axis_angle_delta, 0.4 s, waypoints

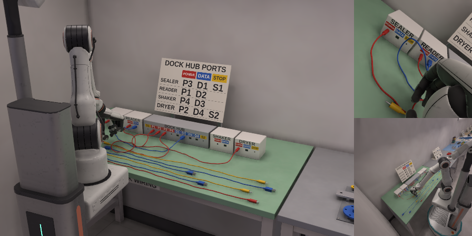R 491 174 40, 0 0 -100, 99 -17 0, 6, tips 25 47 155, 26 86 157, 8 62 105, -14 57 94, -30 56 84. Base. Camera -1079 -851 831, 87 36 -35, 38 -92 -1

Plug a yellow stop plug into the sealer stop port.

position: 0.1 0.4 -0.6; rotation: -0.17 -0.99 -0.02 1.1; thumb: 0.0 0.0 0.0; index: 0.0 0.0 0.0; middle: 0.0 0.0 0.0; ring: 0.0 0.0 0.0; little: 0.0 0.1 0.0
base: 0.0 0.0 0.0
